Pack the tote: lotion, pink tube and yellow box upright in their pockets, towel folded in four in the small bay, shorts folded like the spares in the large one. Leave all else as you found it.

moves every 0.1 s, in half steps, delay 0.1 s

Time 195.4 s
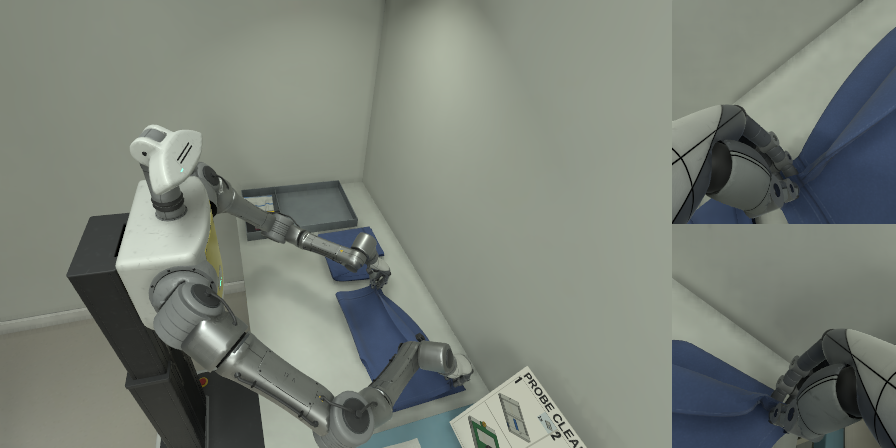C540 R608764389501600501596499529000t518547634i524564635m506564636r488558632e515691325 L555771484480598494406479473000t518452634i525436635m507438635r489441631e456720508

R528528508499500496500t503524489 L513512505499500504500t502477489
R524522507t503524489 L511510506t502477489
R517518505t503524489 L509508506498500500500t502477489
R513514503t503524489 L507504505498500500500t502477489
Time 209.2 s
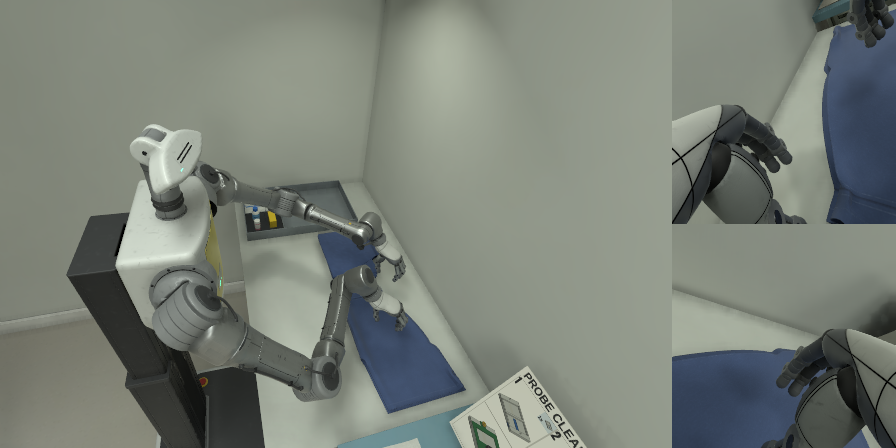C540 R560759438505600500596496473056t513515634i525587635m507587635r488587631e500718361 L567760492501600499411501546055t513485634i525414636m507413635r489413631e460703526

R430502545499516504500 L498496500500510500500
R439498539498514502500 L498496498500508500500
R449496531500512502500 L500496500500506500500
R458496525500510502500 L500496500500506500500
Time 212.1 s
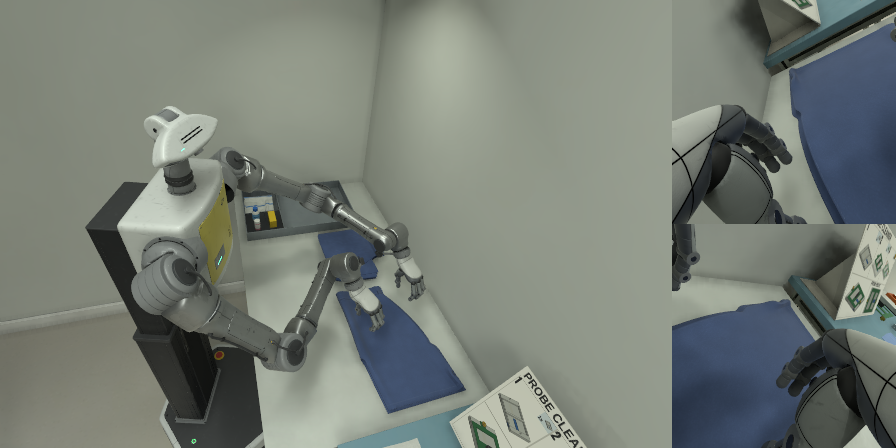C540 R545759435501600499572499430056t513515634i525587635m507587635r488587631e473723383 L584760465500600499439501579055t513485634i525414636m507413635r489413631e499700533

B506552424
B506549429
B505545434
B504540442
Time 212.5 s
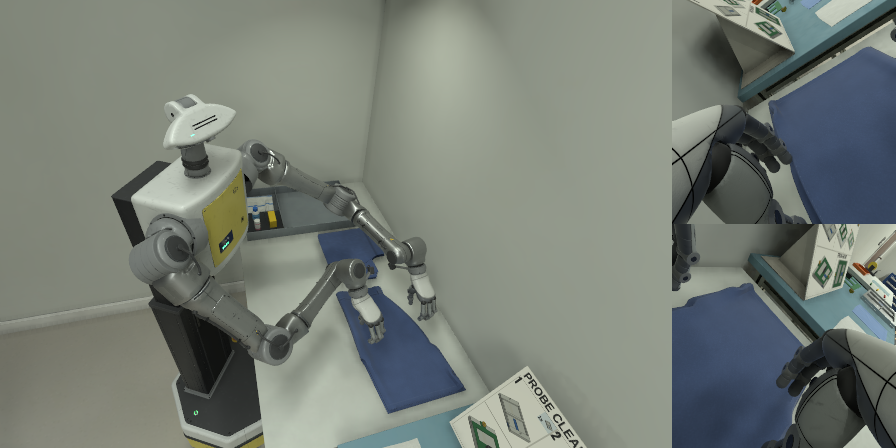C540 R545759424501600499555499416056t513515634i525587635m507587635r488587631e463723389 L591760445500600499458501591055t513485634i525414636m507413635r489413631e522700529

B503534451
B502526462
B501518474
B501509487
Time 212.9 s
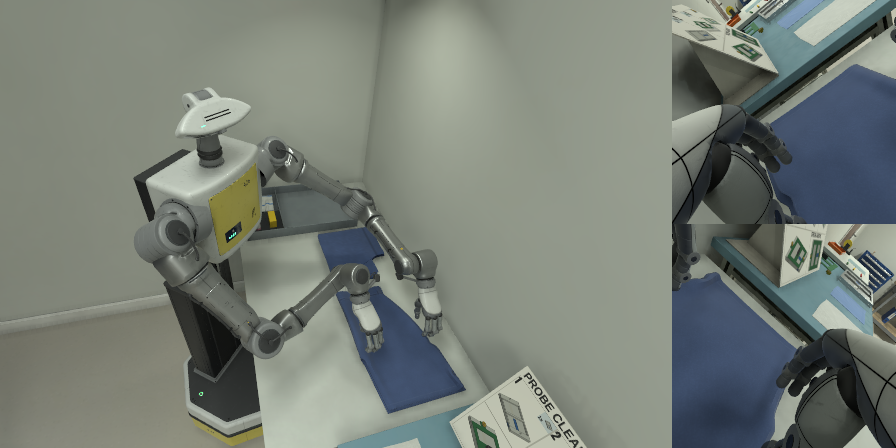C540 R544759418501600499544499410056t513515634i525587635m507587635r488587631e459723393 L592760433500600499470501595055t513485634i525414636m507413635r489413631e532700526

hold
hold
hold
hold
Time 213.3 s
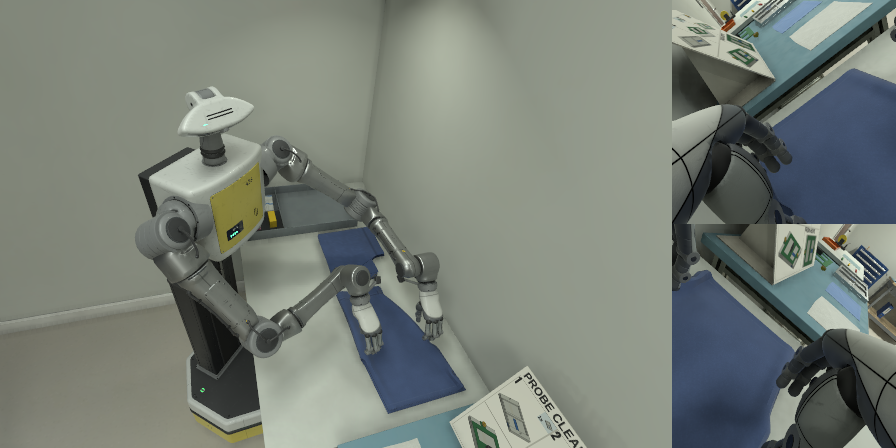C540 R544759416501600499542499409056t513515634i525587635m507587635r488587631e459723393 L592760430500600499472501596055t513485634i525414636m507413635r489413631e534700525

R498500502
R498508500 L498506502
R498518500 L498516502500502500500
R498528500500502500500 L497526505
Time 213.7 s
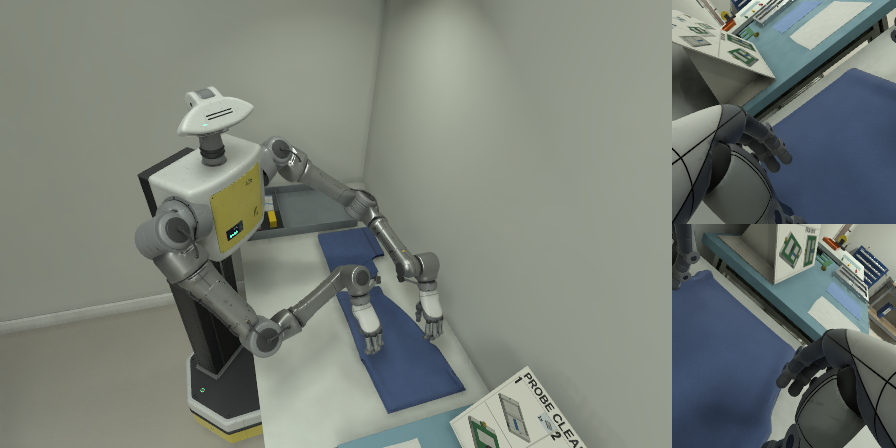C540 R544760417501600499542499409056t513515634i525587635m507587635r488587631e459723394 L592760431500600499472501596055t513485634i525414636m507413635r489413631e534700526

R499534504 L497532507500502498500
R499538506 L500536508500504498500
R501540504500502498500 L502538508
R500540500 L501538506500502500500
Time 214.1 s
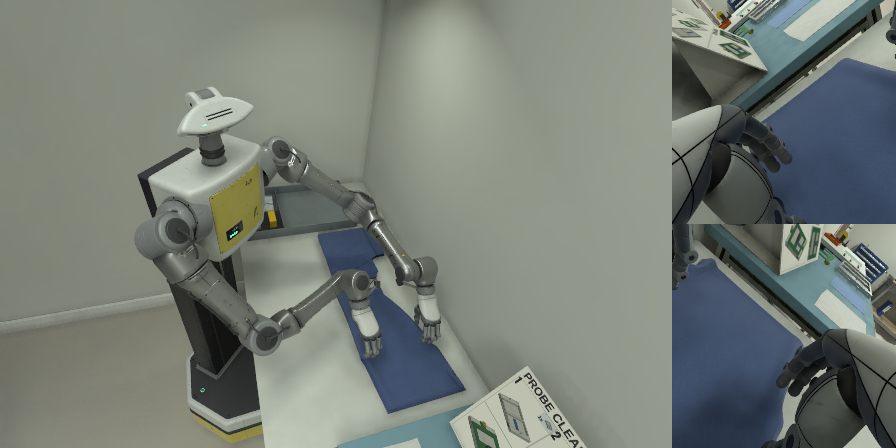C540 R544768418500600499541499409056t513515634i525587635m507587635r488587631e458724396 L592768432500600499474501597055t513485634i525414636m507413635r489413631e533702525

R498540500 L499540504500502500500
R496538503e501500506 L498536502
R496534501 L498534502
R498524500 L498524500
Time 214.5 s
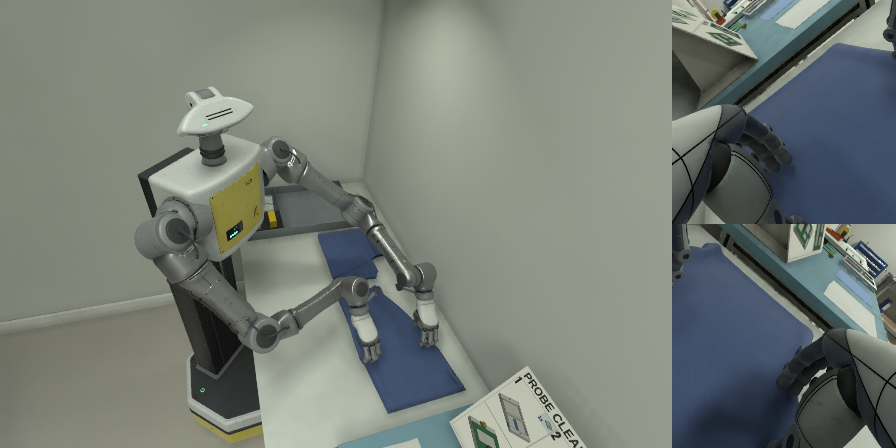C540 R545777418501600499540498408056t513515634i525587635m507587635r488587631e457725398 L593776433500600498476501597055t513485634i525414636m507413635r489413631e531705522

R498518500 L496516499
L496510501
R498512498m500500501
R498512498
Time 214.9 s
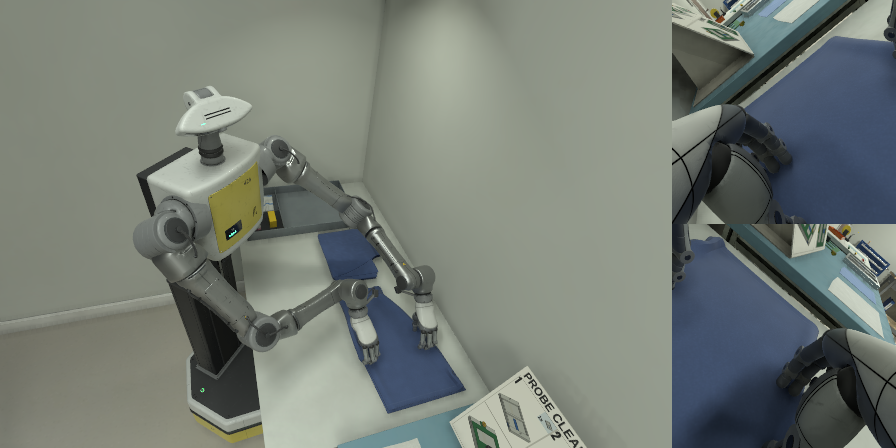C540 R545779419501600499540499408056t513516634i525587635m506587635r488587631e457725399 L593779433501600498476502597055t513485634i525414636m507414635r489413631e530705519

Ri500499500
Rt500502500i500498500m500498500r500498500 Lt501496500i500502500m500501500r500502500
Rt501505500i500495500m500495500r500495500 Lt501493500i500505500m500505500r500505500
Li500505500
Ri500495500m500495500r500495500 Lt501495500i500505500m500505500r500505500
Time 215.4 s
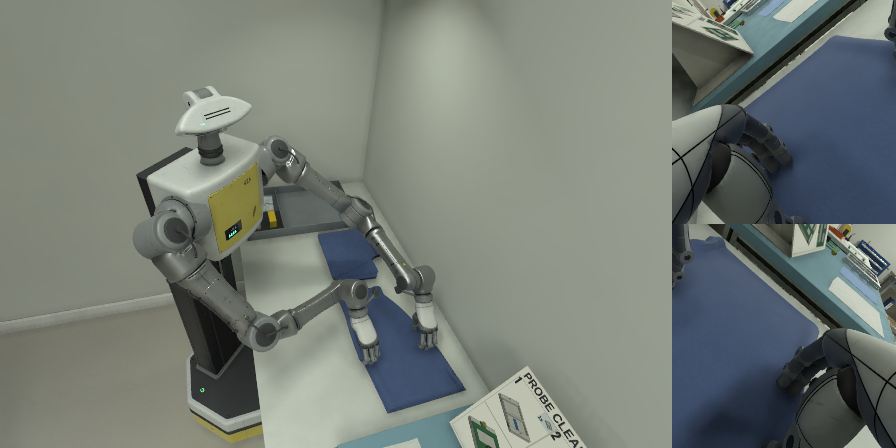C540 R545779419501600499540499408054t513516634i525586635m506586635r488585631e457725399 L593779433500600499476501597053t513484634i525415636m507415635r489415631e531705519

Ri500495500m500495500r500495500 Lt501495500i500506500m500505500r500505500
Ri500495500r500495500 Li500506500m500505500r500505500
Rt501505500i500495500m500496500r500495500 Li500506500m500505500r500505500
Ri500495500m500496500r500495500 Lt501495500i500507500m500505500r500505500
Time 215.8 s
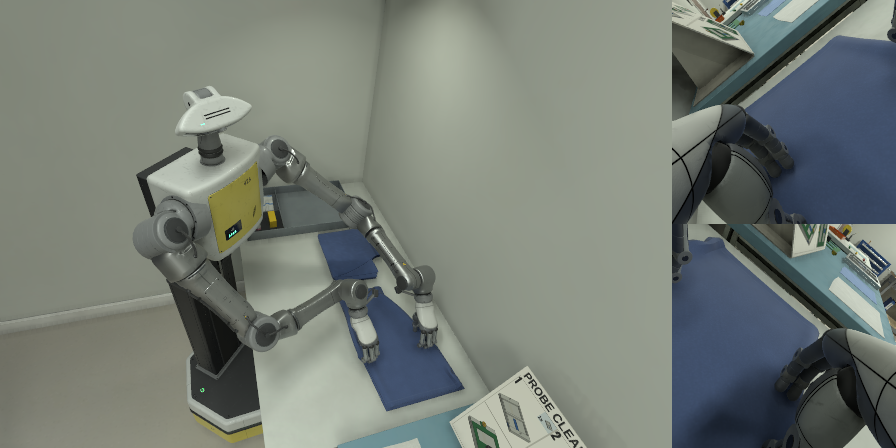C540 R545779419501600499540499409048t513516634i525581635m506580635r488578631e457725399 L593779433500600499476501597045t513482634i525421636m507421635r489422631e531705519

Ri500495500m500496500r500495500 Lt501494500i500507500m500505500r500505500
Ri500495500m500496500r500495500 Li500507499m500505500r500505500
Rt501506500i500495500m500496500r500495500 Lt501493500i500508499m500505500r500505500
Ri500495500m500496500r500495500 Lm500505500r500505500
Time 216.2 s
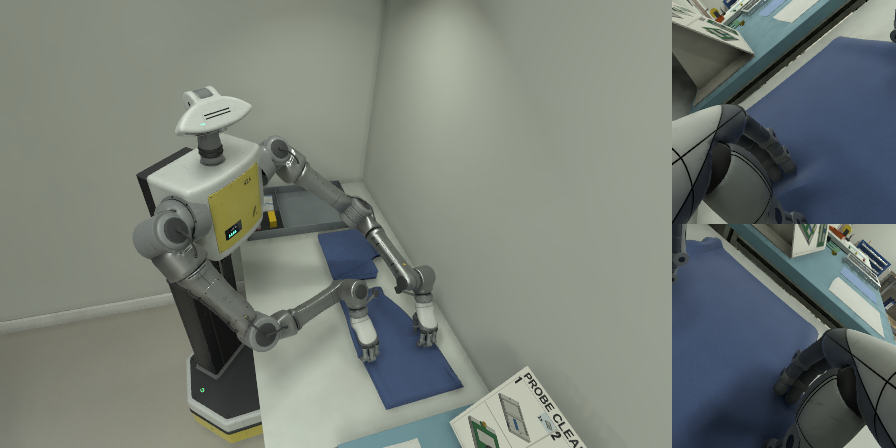C540 R545779419501600499540499409043t513517634i525576635m506576635r488572631e457726399 L593779433500600498476502597038t513481634i525427636m507426635r489428631e531705519

Ri500495500m500496500r500495500 Lt500497500i500506500m500505500r500505500
Rt501506500i500495500m500496500r500495500 Li500506500m500504500r500505500
Ri500494500m500496501r500495500 Li500506499m500505500r500505500
Rt500503500i500494499m500496500r500495500 Li500507499m500505500r500505500
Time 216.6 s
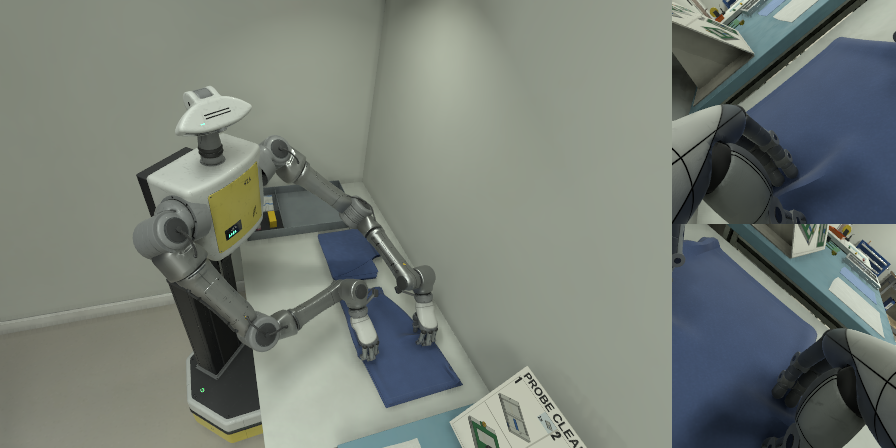C540 R545779419501600499540499408038t513518634i525572636m506571635r488566631e457726399 L593779433500600499476501597031t513480635i525434636m507432635r489435631e531705519

Rt500502500i500494500m500495500r500495500 Lm500505500r500505500
Ri500494500m500495500r500494500 Li499505500m500505500r500505500
Ri500495500m500496500r500494500 Li499505500m500505500r500505500
Ri500494500m500495500r500494500 Li500505500m500505500r500505500
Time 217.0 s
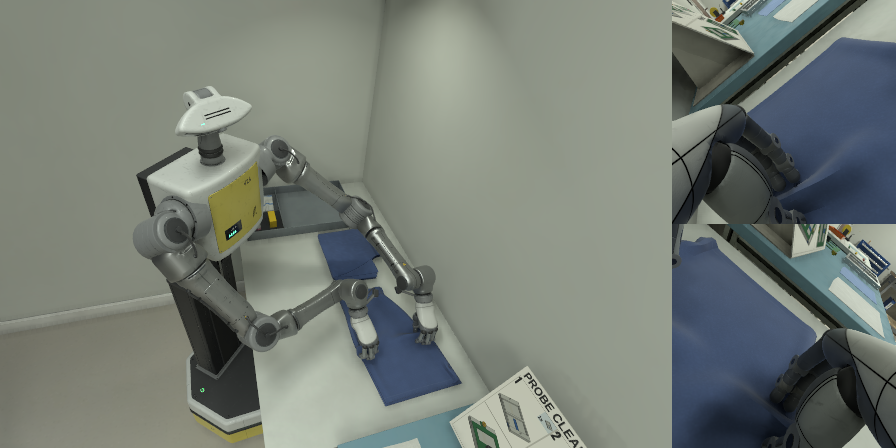C540 R545779419501600499540499408032t513518634i525565636m507565635r488559632e457725399 L593779433500600499476501597026t513481635i525439636m507438635r489441631e531705519

Ri500494500m500496500r500494499 Li500506499m500505500r500505500
Ri500494500m500496501 Li500506499m500505500r500504500
Ri500493499m500496500 Li500505499m500505500
Ri500493499m500495500 Lt501493500i500503500m500503500
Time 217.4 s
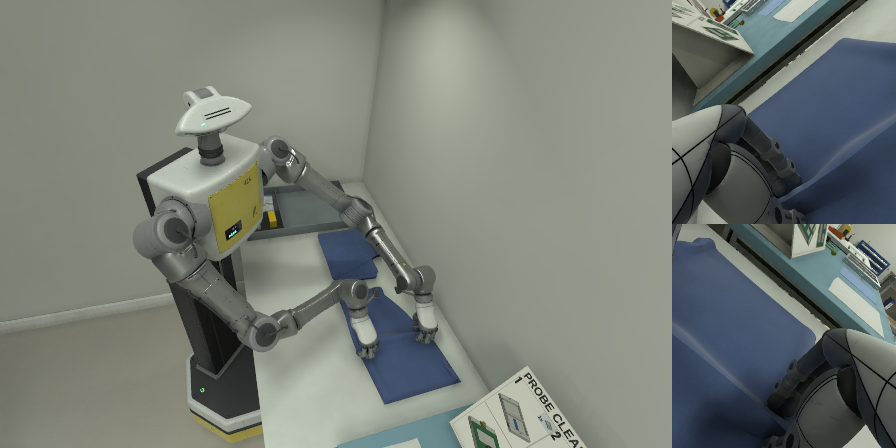C540 R545779419502600499540499408026t513518634i525559636m507560635r488553631e457725399 L593779433500600499476501597020t513481635i525445635m507444635r489447632e531705519

Ri500494499m500495500 Lt502484498i499503499m499502499
Rm500496500 Lt503476496i497507497m499504498
Rt501507500i499499500 Lt503472494i497510496m499506497
Rt502515499i498496499 Lt502476494m500506498
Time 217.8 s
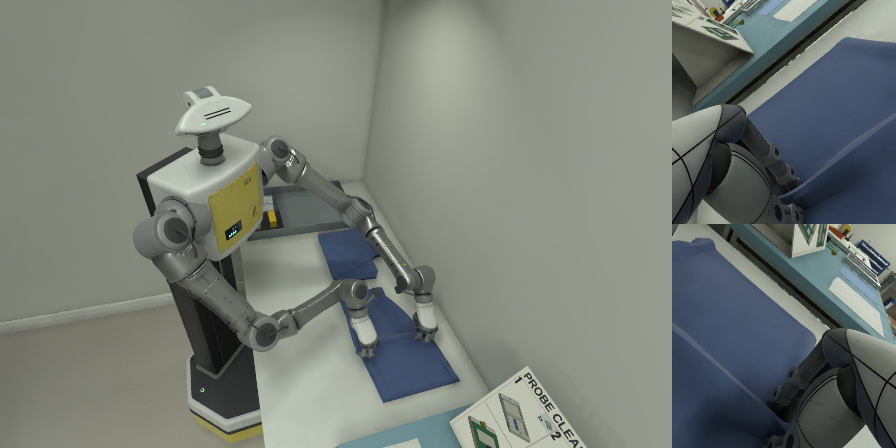C540 R545779419501600499540499408019t513518634i525552635m507554635r488552631e457725399 L593779434500600499476501597009t515474634i524450634m506447635r489448632e531705519

Rt502523497i498492497m499496498 Lt502477494
Rt503527495i497490496m499494498 Lt502478494m500506498
Rt502523494m499493497 Lt502477494
Rt502520495 Lt502477494
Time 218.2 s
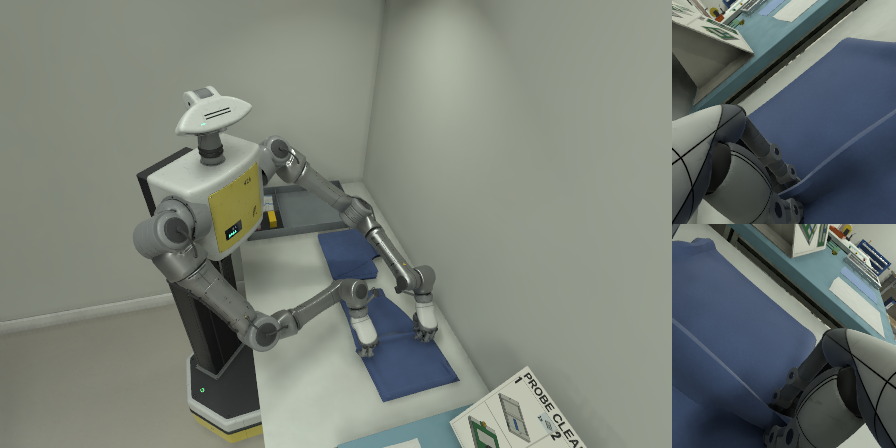C540 R545779419501600499540499409008t515528634i524549634m506554635r488552631e457725399 L593779434500600499476501597006t515471634i525450634m507448635r489448632e531705519

Rt502520495m500493497 Lt502477494
Rt502520495i499491496 Lt502477494m499506497
Rt502520495 Lt502477494
Rt503528491i497488494m499490496 Lt503469490i496513494m499508496
R495512497t504535487i494485492m499488494 Lt504463486i494517492m499510495
R495510497t504535487 Lt505463486i495518491
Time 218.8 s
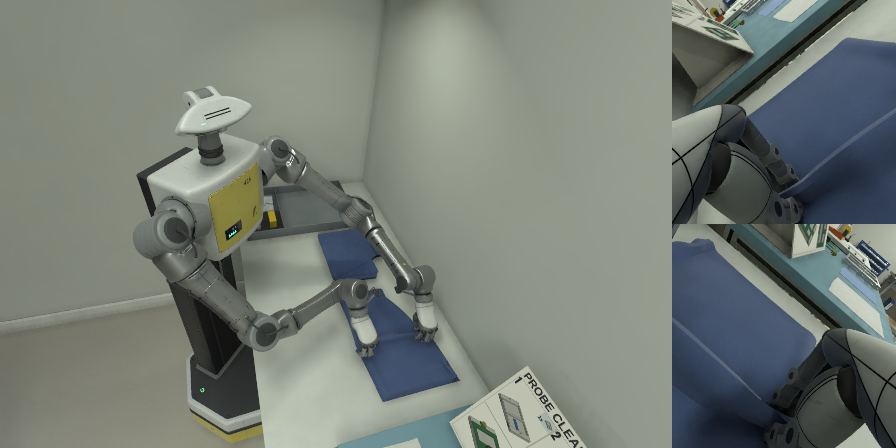C540 R545779419501600499540498408006t515529634i525549634m506552635r488552631e457725399 L593779434500600499476501597005t515470634i523449635m506448635r489448632e531705519

Rt504535487i495484492 Lt505463485
R495510495t504535487 L496508501t505462485
R495508495t504535487 Lt505462485
Rt504535487 L496506501t505462485
R495506495t504536487 Lt505462485
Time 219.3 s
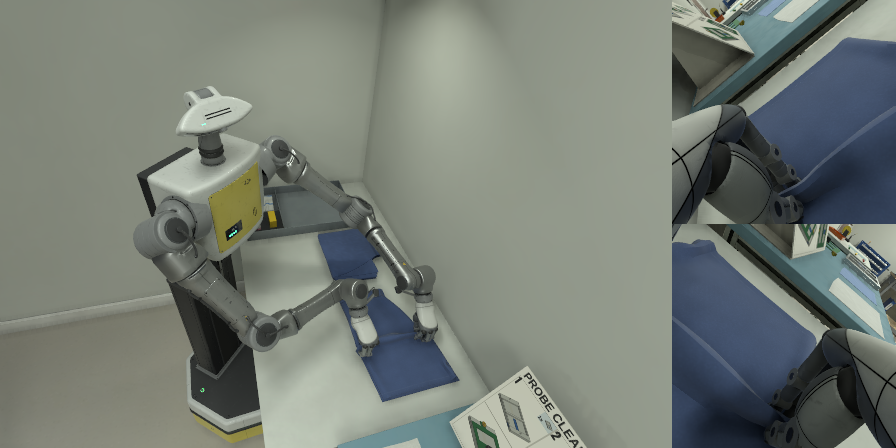C540 R545779419501600499540499409005t515530634i524549634m504552635r488553631e457725399 L593779434500600499476501597005t515470634i525450634m504448635r489449632e531705519

Rt504536487 Lt505462485
Rt504536486 Lt505462485
Rt504536486 Lt505462485
Rt504536486 Lt505462485
Rt504536486 Lt505462485
R495502495t504536486 L496500501t505462485
R493492495498500500500t504536486 L494490501498500498500t505462485
R493476497496500501500t504536486 L494476499t505462485m501511494
R496458499494500499500t504535486 L494458501496498499500t505462485
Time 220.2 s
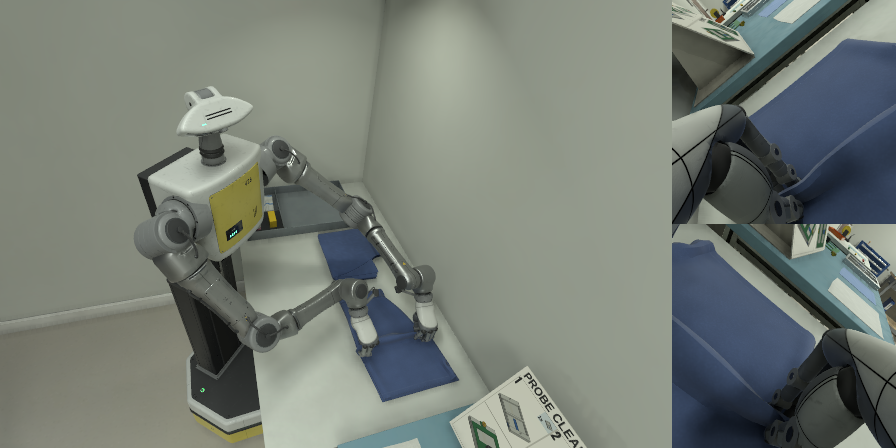C540 R545778419501600499540498409005t515530634i524549634m504552635r488553631e457726398 L593779433501600498476502597005t515470634i525450634m504448636r489448632e530705521

R496448499493500497500t504535486 L493446504493498497500t505462485
R494446499493498497500t504535486e512490487 L491446506491498498500t505462485m497511494
R494446499491494498500t504535486e513488485 L491446504489498498500t505462485
R494446501487492497500t504535486e514488487 L493446504487496497500t505462485
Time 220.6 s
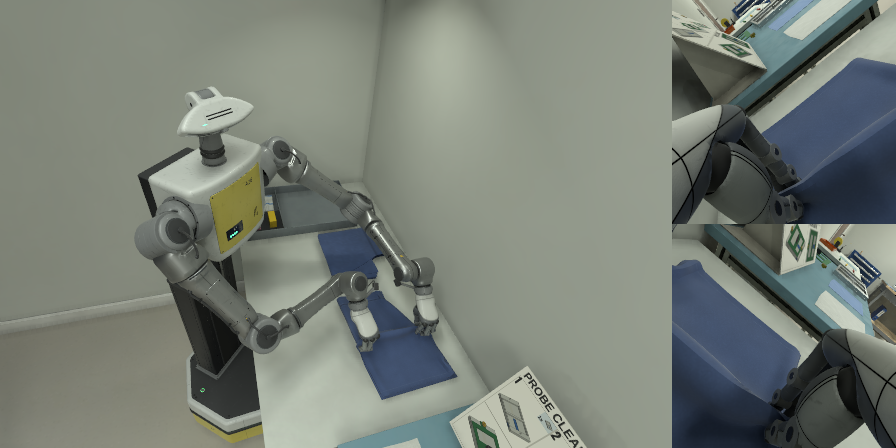C540 R544769418503600494541494409005t515530634i524550634m504552636r488553631e458725397 L592769434502600494474507596004t515469634i525450634m508448636r489448632e531705528

R494448501485490497500t504535486e512486489 L491448504487494495500t505462485
R492452500485490497500t504535486e512488489 L489450506487494497500t505462485i494517491
R494458499487492497500t504535486e510488490 L489456506487496497500t505462485
R494468499491494498500t504535486e511490492 L493466504491498498500t505463485
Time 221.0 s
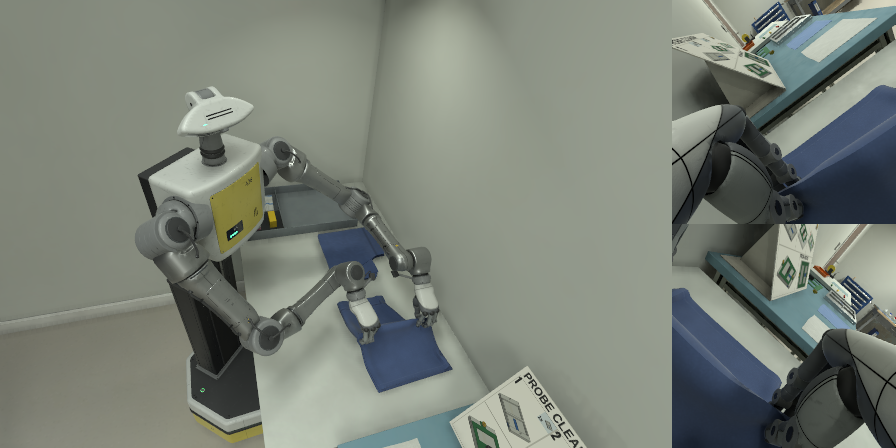C540 R543758418506599485547484413005t515531634i524550634m504552636r488553631e459723394 L591758435506599485471516594004t515469634i525449635m506447636r489448632e529705536

R496478499496498499500t504535487 L496480501494498499500t504463485
Rt504535487 L498490500t504463485
R498496498498500500500t504535487 Lt504463485
Rt504535486 Lt504463485
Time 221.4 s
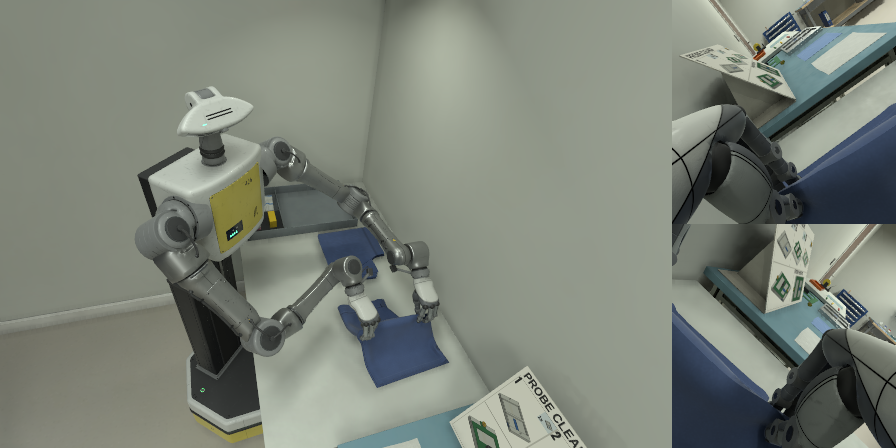C540 R543753418507598481549479415004t515531634i524550634m504552636r488553631e461721393 L590753435507598480470522593004t515468634i526448635m506447637r489448632e528705539

Rt504535486 Lt504463485
Rt504535486 Lt504463485
Rt504535486 Lt504463485
Rt504535486 Lt504463485
R498496498t504535486 L498494498t504463485
R498484498t504535486e500486500 L498484498t504463485e505482495
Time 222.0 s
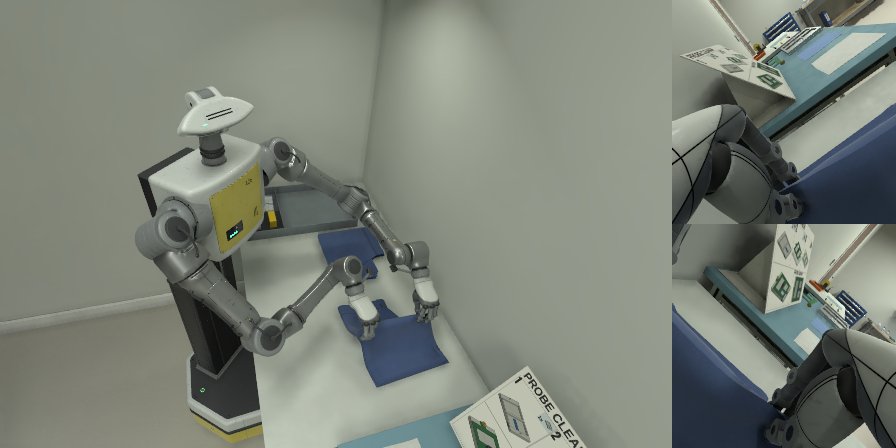C540 R543753418507598480549479415004t515531634i524550634m504552636r488553631e461721393 L590753435507598480470522593004t515468634i526448635m506447637r489448632e528705540

R496468499t504535486e500468500 L496466499t504463485e503464495
R496454499t504535486e502454500 L496452499t504463485e503454495
R496444499t504535486e504452499 L496444499t504463485e505452497
R498446498t504535486e504456499 L496446499t504463485e505454495
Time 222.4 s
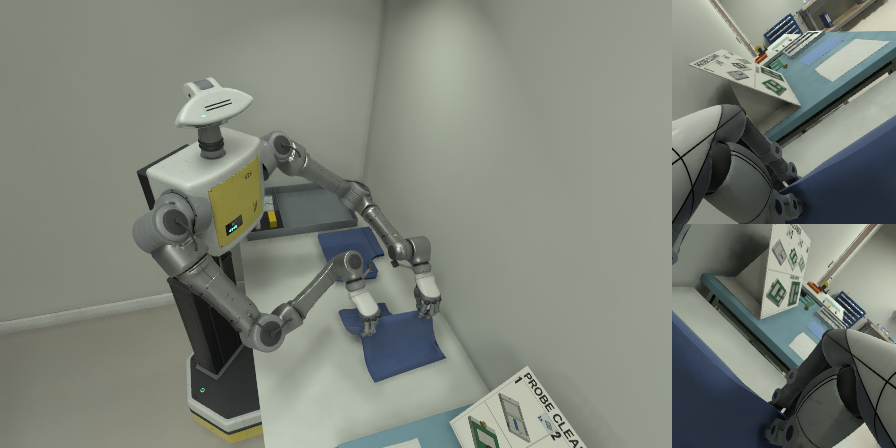C540 R543744418507598480549479415004t515531634i524550634m504552636r488553631e461713392 L590744435507598480470522593004t515468634i526448635m506447637r489448632e529697540

R498454500t504535486e502456500 L498452500t504463485e503456495
R498458500t504535486e502456500 L498458498t504463485e503456493
R498456500t504535486e502456500 L498456498t504463485e503456493
R496458499t504535486e500458500 L496456499t504463485e503458493
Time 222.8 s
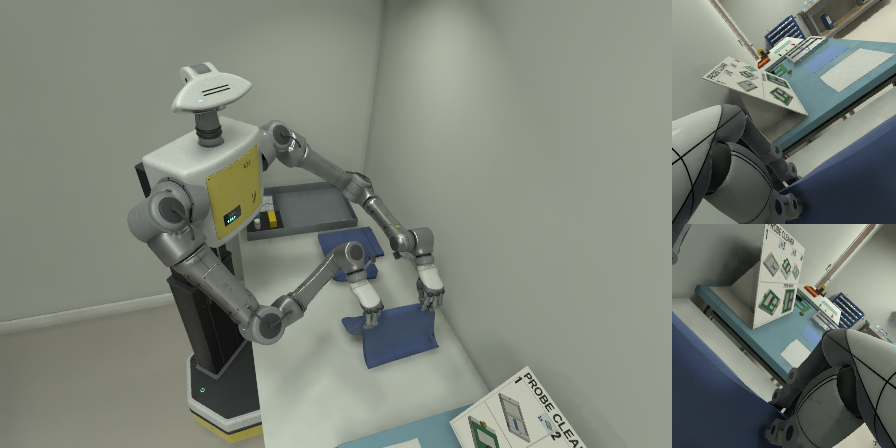C540 R543736418507598480549479415004t515531634i524550634m504552636r488553631e461706392 L590736435507598480470521593004t515468634i526448635m506447637r489448632e529690540

R496468499t504535486e498460500 L496466499t504463485e500462492
R496484499t504535486e498474500 L496482499t504463485e500476492
R498494498t504535486 Lt504463485
R498498498t504535486 Lt504463485
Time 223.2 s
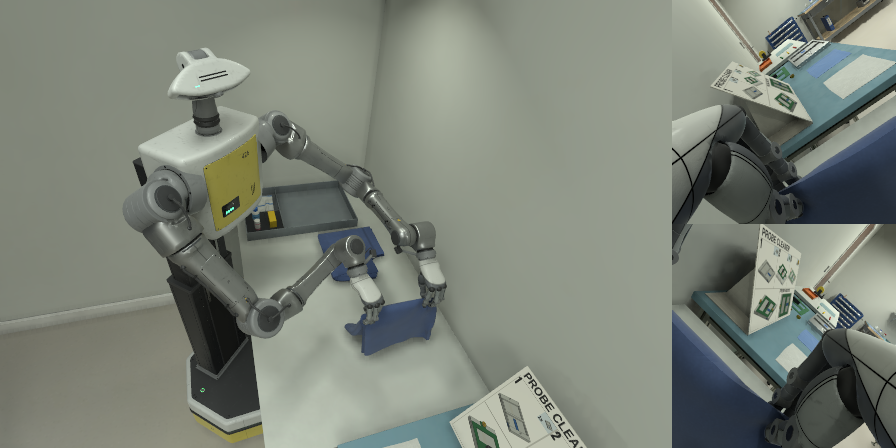C540 R543731418507598480549479415004t515531634i524550634m504552636r488553631e460699393 L590731435507598480470522593004t515468634i526448635m506447637r489448632e528682540

Rt504535486 Lt504463485
Rt504535486 Lt504463485
Rt504535486 Lt504463485
Rt504535486 Lt504463485
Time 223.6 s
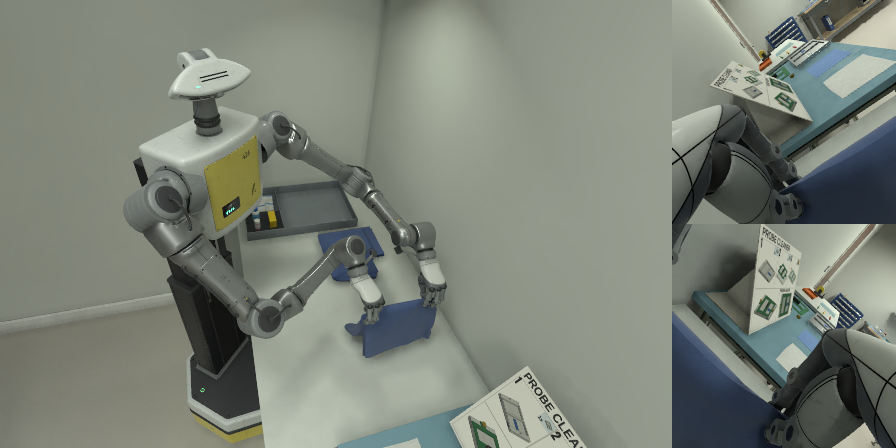C540 R543731418507598480549479415004t515531634i524550634m504552636r488553631e461699393 L590731435507598480470522593004t515468634i526448635m506447637r489448632e528683540

Rt504535486 Lt504463485
Rt504535486 Lt504463485
Rt504535486 Lt504463485
Rt504535486 Lt504463485
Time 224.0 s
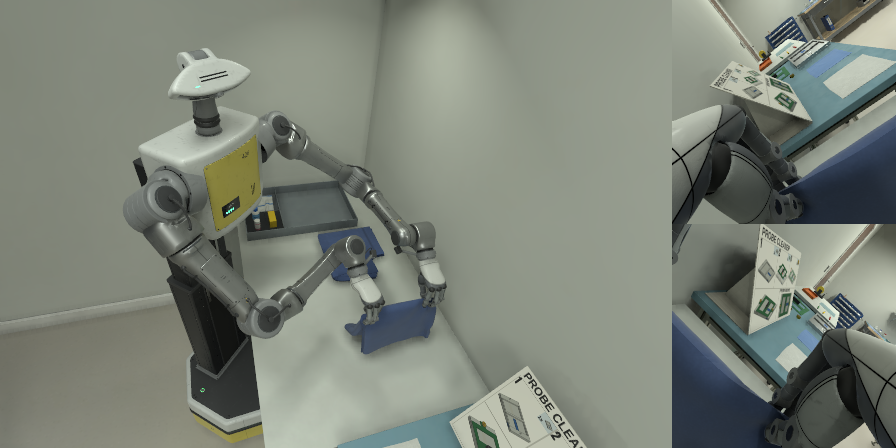C540 R543731418507598480549479415004t515531634i524550634m504552636r488553631e460699393 L590731435507598480470522593004t515468634i526448635m506447637r489448632e528683540

Rt504535486 Lt504463485
Rt504535486 Lt504463485
Rt504535486 Lt504463485
Rt504535486 Lt504463485
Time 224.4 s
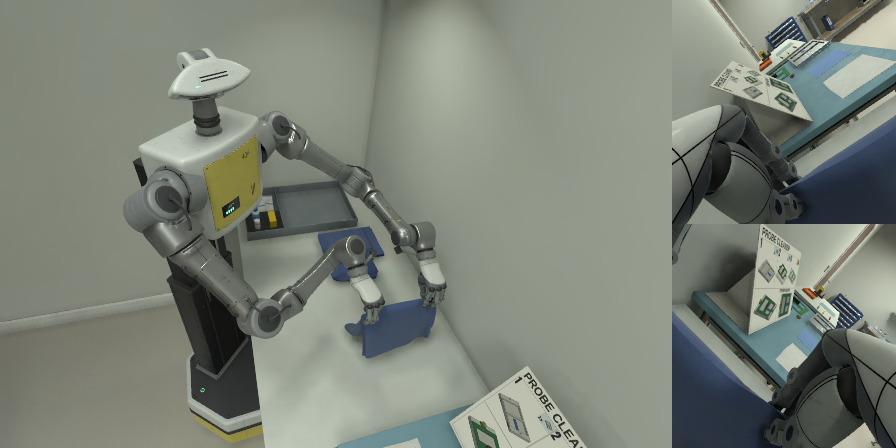C540 R543731418507598480549479415004t515531634i524550634m504552636r488553631e461699393 L590731435507598480470522593004t515468634i526448635m506447637r489448632e528683540

Rt504535486 Lt504463485
Rt504535486 Lt504463485
Rt504535486 Lt504463485
Rt504535486 Lt504463485
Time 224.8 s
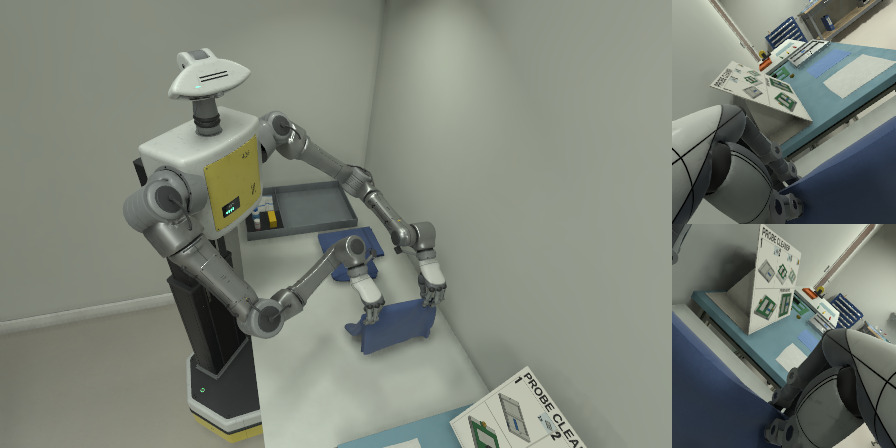C540 R543731418507598480549479415004t515531634i524550634m504552636r488553631e461699393 L590731435507598480470522593004t515468634i526448635m506447637r489448632e528683540

Rt504535486 Lt504463485
Rt504535486 Lt504463485
Rt504535486 Lt504463485
Rt504535486 Lt504463485
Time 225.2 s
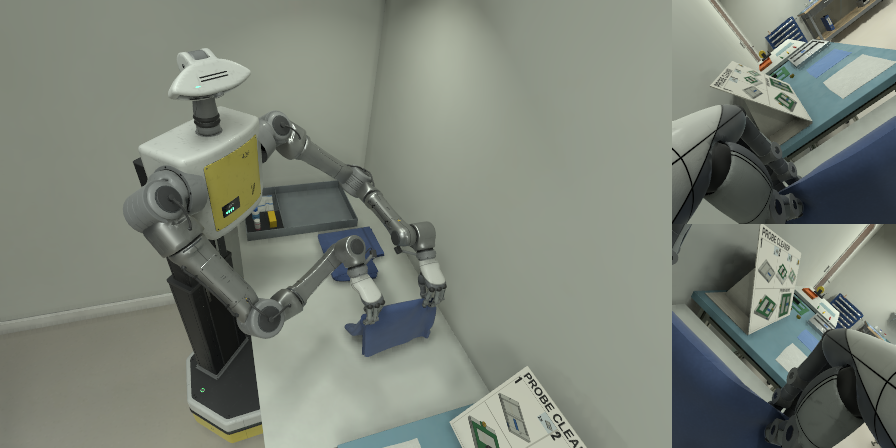C540 R543731418507598480549479415004t515531634i524550634m504552636r488553631e461699393 L590731435507598480470522593004t515468634i526448635m506447637r489448632e528683540

Rt504535486 Lt504463485
Rt504535486 Lt504463485
Rt504535486 Lt504463485
Rt504535486 Lt504463485
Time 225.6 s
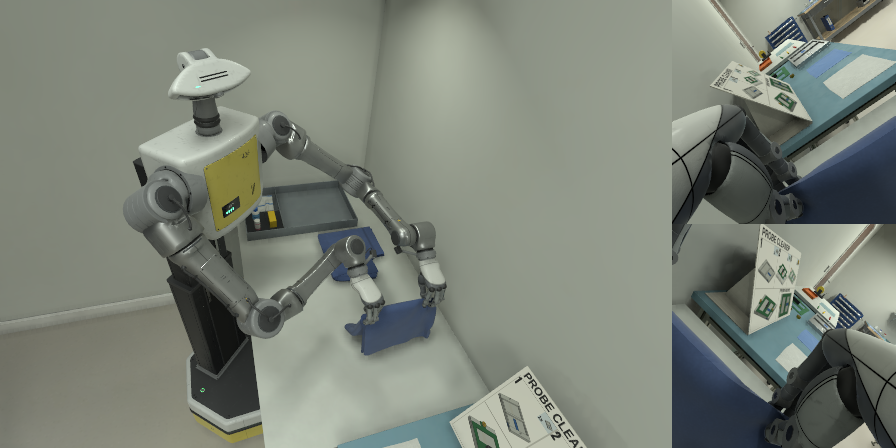C540 R543731418507598480549479415004t515531634i524550634m504552636r488553631e461699393 L590731435507598480470522593004t515468634i526448635m506447637r489448632e528683540

Rt504535486 Lt504463485
Rt504535486 Lt504463485
Rt504535486 Lt504463485
R494490499500496498500t504535486 L495490503500498498500t504463485
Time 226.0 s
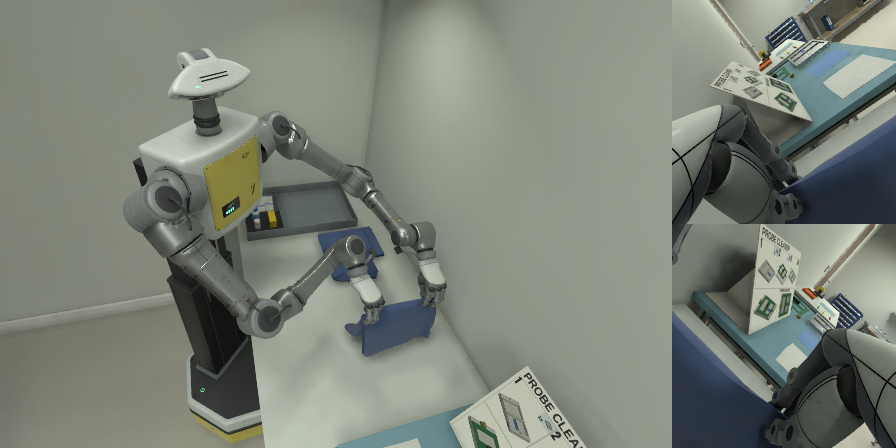C540 R543731418507598480549479415004t515531634i524550634m504552636r488553631e461699393 L590731435507598480470522593004t515468634i526448635m506447637r489448632e528683540

R491480498498492498500t504535486 L489478506498494498500t504463485
R487468498496488499500t504535486 L482468510498492498500t504463485
R485460499496486499500t504535486 L478460515496490499500t504463485
R484452499494482499500t504535486 L475452517495488497500t504463485
